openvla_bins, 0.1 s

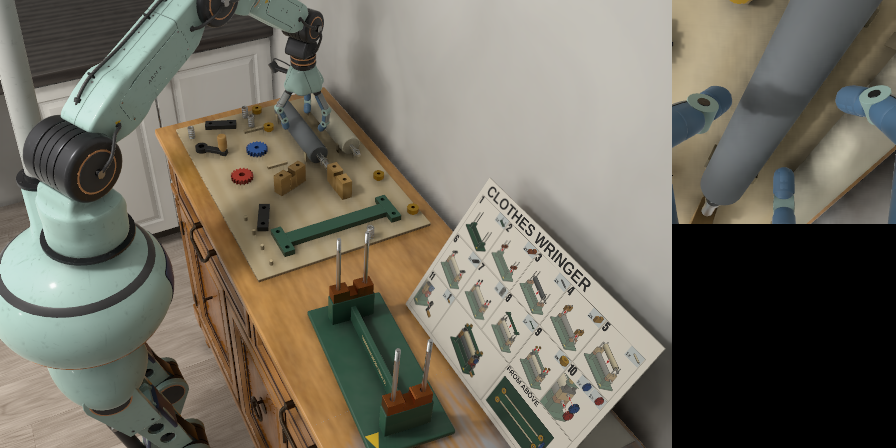R -76 -256 1780, -1 75 66, 90 -28 32, 82, tips 0 -49 147, 42 24 147, -42 24 147. Base. Camera 1061, 1 -74 -67

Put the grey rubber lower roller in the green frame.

127 132 132 128 128 128 147 128 128 128 128 128 128 128 128 128 128 128 128
